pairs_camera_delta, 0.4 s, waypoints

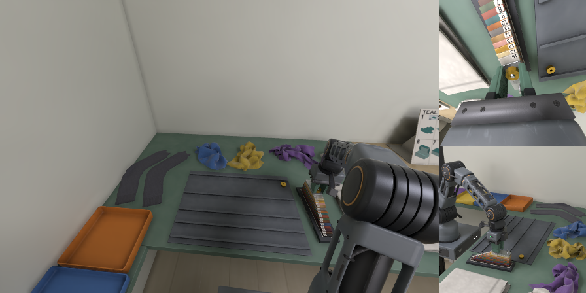R 393 166 656, 0 81 59, -99 -10 14, 24. Base. Camera 628, 0 -80 -60

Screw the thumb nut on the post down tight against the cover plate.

position x=-1 y=+0 z=-1 rotation rx=+0.0 ry=+0.2 rz=+0.2 grip=+15 | base forward=+0 left=+0 turn_left=+0.0
